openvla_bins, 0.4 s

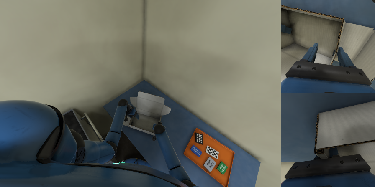R 161 299 884, 15 22 96, -95 -25 20, 13. L -55 219 903, 35 62 70, -89 -2 46, 66. Base. Camera 893, 0 -64 -77

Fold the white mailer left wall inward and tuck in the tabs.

128 128 128 128 128 128 10 124 135 140 175 100 142 106 128 128 128
